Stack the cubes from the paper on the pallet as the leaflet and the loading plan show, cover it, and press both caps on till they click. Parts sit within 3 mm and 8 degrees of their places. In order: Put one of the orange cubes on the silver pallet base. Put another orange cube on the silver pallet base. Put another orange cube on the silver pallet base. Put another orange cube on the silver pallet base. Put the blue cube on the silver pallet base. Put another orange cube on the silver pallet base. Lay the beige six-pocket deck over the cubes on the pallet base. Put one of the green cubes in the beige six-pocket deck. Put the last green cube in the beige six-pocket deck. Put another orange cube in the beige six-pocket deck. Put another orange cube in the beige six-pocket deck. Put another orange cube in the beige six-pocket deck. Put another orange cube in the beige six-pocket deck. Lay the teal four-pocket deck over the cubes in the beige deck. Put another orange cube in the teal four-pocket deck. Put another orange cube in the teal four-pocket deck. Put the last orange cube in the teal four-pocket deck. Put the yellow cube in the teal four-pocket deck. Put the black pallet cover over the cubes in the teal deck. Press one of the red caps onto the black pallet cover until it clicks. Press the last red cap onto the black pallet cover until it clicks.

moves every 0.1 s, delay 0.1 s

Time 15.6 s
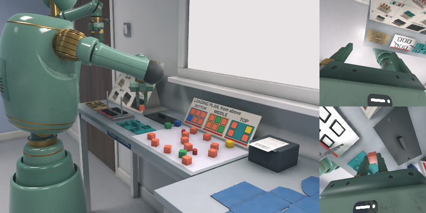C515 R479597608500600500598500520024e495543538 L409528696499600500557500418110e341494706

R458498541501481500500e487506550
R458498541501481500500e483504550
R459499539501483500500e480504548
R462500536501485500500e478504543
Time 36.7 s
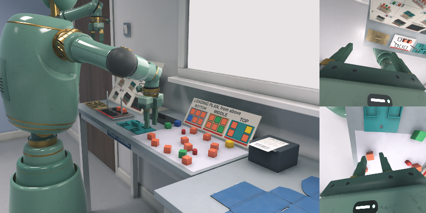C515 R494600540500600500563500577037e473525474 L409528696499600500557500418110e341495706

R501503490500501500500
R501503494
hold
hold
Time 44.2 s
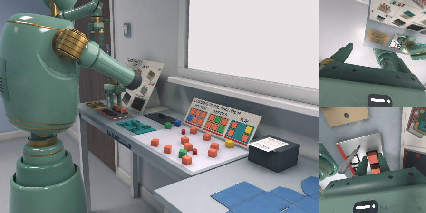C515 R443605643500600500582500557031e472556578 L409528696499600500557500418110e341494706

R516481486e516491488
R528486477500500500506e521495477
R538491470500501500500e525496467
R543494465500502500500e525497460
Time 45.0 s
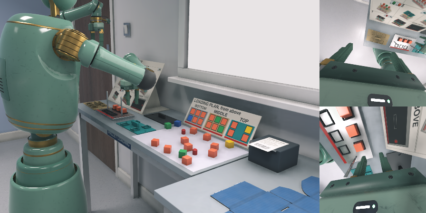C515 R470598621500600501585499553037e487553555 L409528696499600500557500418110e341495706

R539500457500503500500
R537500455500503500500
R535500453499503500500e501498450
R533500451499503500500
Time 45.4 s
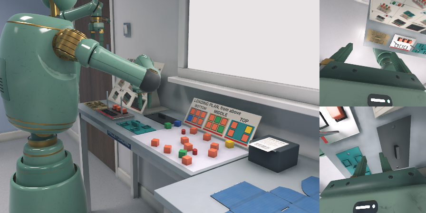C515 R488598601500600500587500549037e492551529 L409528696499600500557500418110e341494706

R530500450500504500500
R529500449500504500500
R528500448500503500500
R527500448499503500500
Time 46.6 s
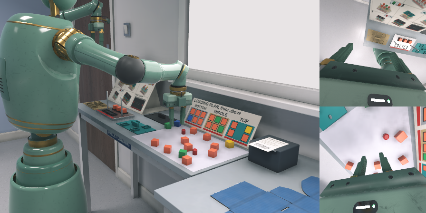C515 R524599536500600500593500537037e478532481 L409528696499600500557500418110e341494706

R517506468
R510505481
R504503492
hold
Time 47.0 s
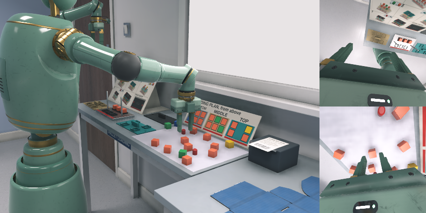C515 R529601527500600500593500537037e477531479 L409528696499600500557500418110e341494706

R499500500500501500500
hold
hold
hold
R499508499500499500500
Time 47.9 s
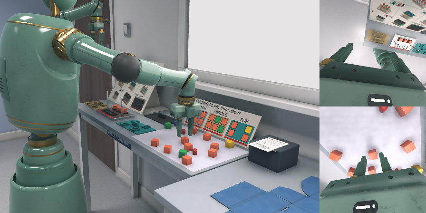C515 R528606526499600500593500537037e477532479 L409528696499600500557500418110e341494706

R500509500
hold
hold
hold
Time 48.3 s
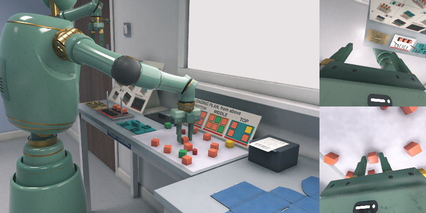C515 R528611526499600500593500538037e477534480 L409528696499600500557500418110e341494706

R500500500500499499481
hold
R499499499500500500500
hold
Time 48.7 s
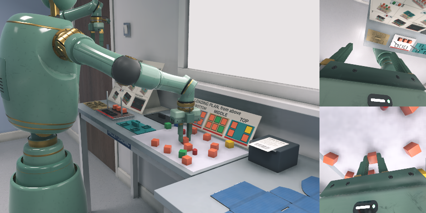C515 R528611526500600500592500538024e477534480 L409528696499600500557500418110e341494706

hold
R500500500500500500492
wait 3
R499487500
R498475501
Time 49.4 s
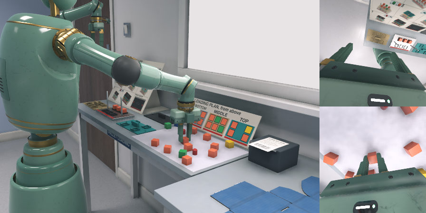C515 R528611526500600500593500538024e477534480 L409528696499600500557500418110e341494706

R493469505
R487470510
R478474516
R470479523
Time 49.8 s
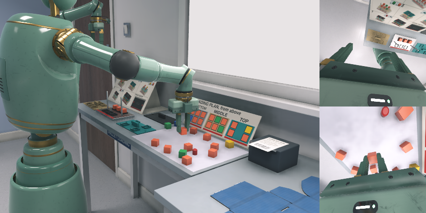C515 R525598529501600500593499538024e476528477 L409528696499600500557500418110e341494706

R462486529499498501500
R457491533500497501500
R455496535500497501500
R454499536500497501500
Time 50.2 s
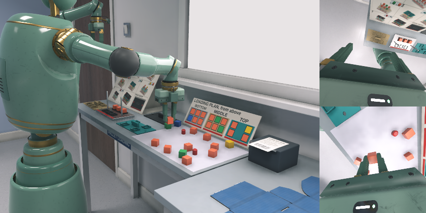C515 R509593541501600500592499540024e476529478 L409528696499600500557500418110e341494706

R453500537500497501500
R454500536500497500500
R454500536500496500500
R455500536500496501500
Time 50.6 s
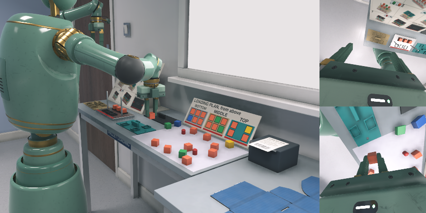C515 R492593555501600500590500543024e480535484 L409528696499600500557500418110e341494706

R456499536500496501500
R456499536500497500500
R457499538500497500500
R459500541500497500500
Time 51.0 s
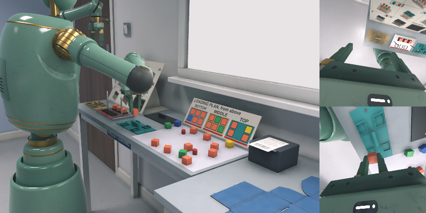C515 R473593570500600500588500548024e487545500 L409528696499600500557500418110e341494706

R463500543500496500500
R464499545500496501500e506512566
R467499546501497501500e500509566
R469499548501497500500e495506564
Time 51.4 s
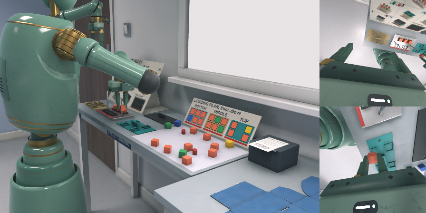C515 R457593588500600499585500553024e492551527 L409528696499600500557501418110e341494706

R472500550501497500500e490503562
R473500550501497500500e485503558
R475503549e481506551
R477506546501499501500e477508544
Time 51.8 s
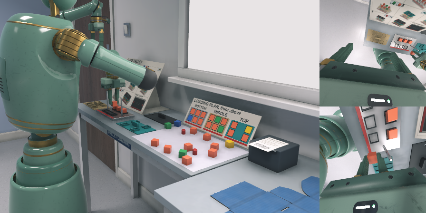C515 R443593611501600499582500557024e485553559 L409528696499600500557500418110e341494706

R483510536e478511530
R489513523e483513516
R495509511e490511505
R499504503501500500500e497505501
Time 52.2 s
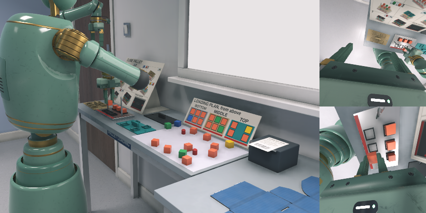C515 R437597624500600499582501557024e479556568 L409528696499600500557500418110e341494706

Re500501499
hold
hold
hold
hold
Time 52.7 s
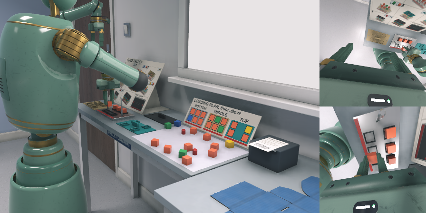C515 R436598625500600500582500557024e478557568 L409528696499600500557500418110e341494706

R500507501
R500513501
R499516500
R499514500
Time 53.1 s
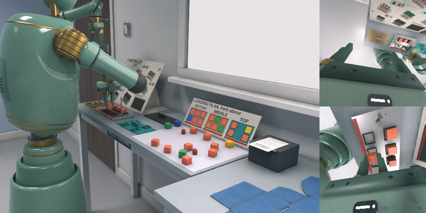C515 R437602625500600500582500557024e477559568 L409528696499600500557500418110e341494706

R500512500
R500510500
R500507500
R500505500e496507497
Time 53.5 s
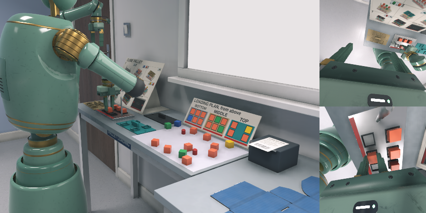C515 R436607626500600500582500557024e475564566 L409528696499600500557500418110e341494706

hold
hold
hold
R500501500500500500515
R500501500500500500507
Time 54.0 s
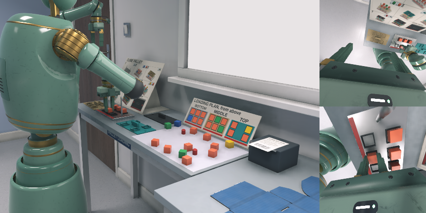C515 R436608625500600500582500557024e474565565 L409528696499600500557500418110e341494706

hold
hold
R500493499
R500483499
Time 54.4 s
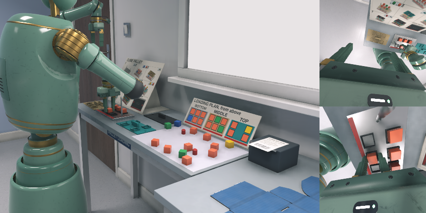C515 R437608626500600500582500557031e474565566 L409528696499600500557500418110e341495706

R507478500
R517479500500501500500
R530485500500504500506e513489491
R542491501501509499500e512494484
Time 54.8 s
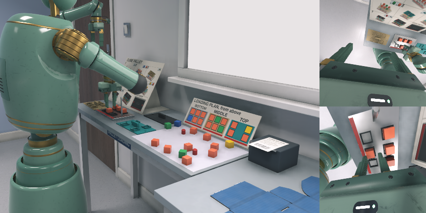C515 R441600626500600500583500556032e480558565 L409528696499600500557500418110e341494706

R549496500502513499500e512497479
R550498497503517499500e512499476
R548499492503519498500e511500474
R546500488504519498500
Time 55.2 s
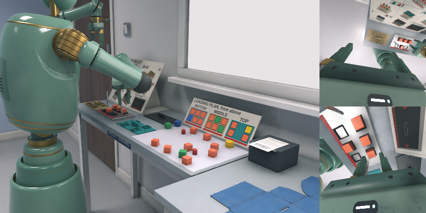C515 R459598625501600502591498542037e483557558 L409528696499600500557500418110e341495706

R546500485504519499500
R545500483504518499500
R545499481504519499500
R543499480504519500500
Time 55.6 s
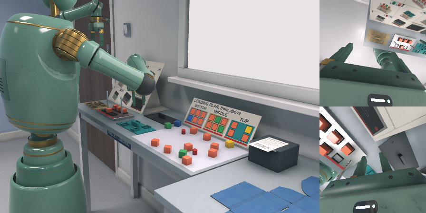C515 R479598620504600507599495515037e487557546 L409528696499600500557500418110e341495706

R542499478504519500500e503500471
R541500476504518500500e501500472
R540500474504518500500e500499471
R540499473504519500500
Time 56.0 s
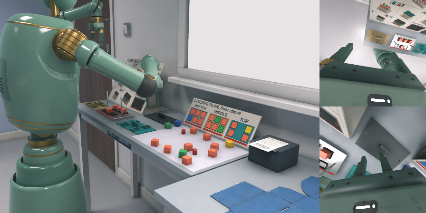C515 R497598610506599511599495487037e489557533 L409528696499600500557500418110e341495706

R537500470504519500500
R535500467505519501500
R532500463504517501500
R529501461504513501500
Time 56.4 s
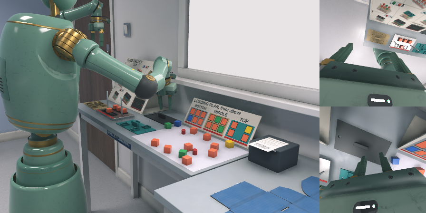C515 R514598596509598516590498457037e489554517 L409528696499600500557500418110e341494706

R524503465503509500500
R517506473
R510506484
R504504493
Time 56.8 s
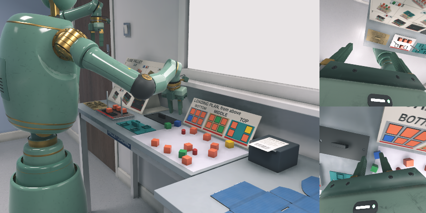C515 R523599584511598518585500448037e487553509 L409528696499600500557500418110e341494706

hold
hold
hold
hold
R500509500500501500500
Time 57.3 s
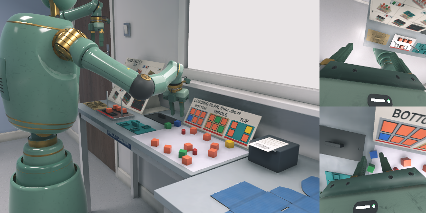C515 R524601582511598518585500448037e486553507 L409528696499600500557500418110e341494706

R501518499500502500500
R501521499500502501500
R501517500
R500513500500501500500
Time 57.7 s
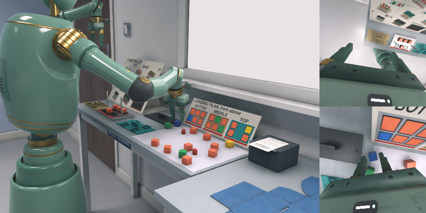C515 R525608582511598518584501446037e485556508 L409528696499600500557500418110e341494706

R499509500
R500505499
hold
hold
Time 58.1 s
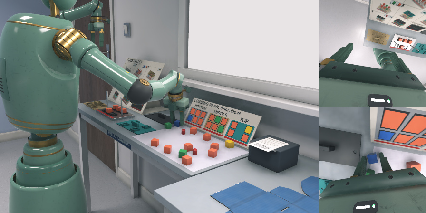C515 R525611582511598518584500446037e484557509 L409528696499600500557500418110e341494706

R499499500500500500481
hold
hold
hold
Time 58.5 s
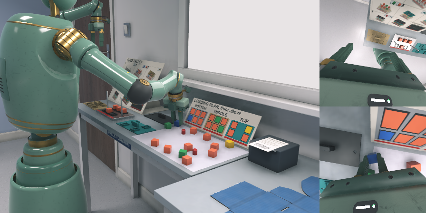C515 R525611582511598517584500446024e484557509 L409528696499600500557500418110e341494706

hold
R500500500500500500492
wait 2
R499488500
R498477501
R495473505
R491475510
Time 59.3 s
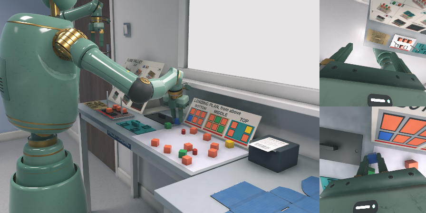C515 R524606582511598518584500446024e485555508 L409528696499600500557500418110e341494706

R485479518500498500500
R478484525500496500500e505502517
R472490532500492500500e504506523
R468494536500487500500e503507527
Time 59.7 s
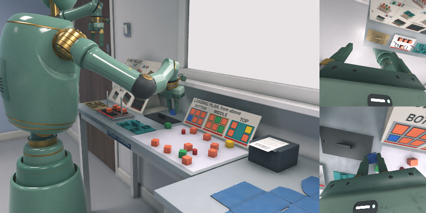C515 R517597591511598518586500449024e488554515 L409528696499600500557500418110e341495706

R465497537500483500500e502507529
R464498535500482500500e500508528
R462499531500482500500
R460500528500481500500
